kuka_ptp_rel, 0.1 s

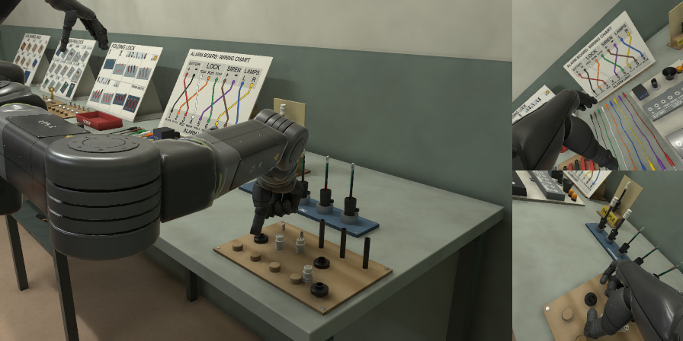R joints 109 95 -104 113 107 -53 -17, 407 -377 835, -9 15 -98, 85 53 0, 31, tips 16 14 110, 16 77 109, 6 44 74, -10 40 66, -21 39 60. L joints 115 71 -58 108 87 -103 35, 438 361 1104, 0 0 -100, -100 0 0, 96, tips 15 12 123, 21 -106 124, 4 -106 125, -13 -107 122, -28 -104 102. Torso joints 180. Base. Camera -113 -926 1197, 64 70 -32, 74 -68 0

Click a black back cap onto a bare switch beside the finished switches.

R: GRIP(28.1)
R: SET_middle({middle_x 0.0, middle_y -0.2, middle_z -1.4})
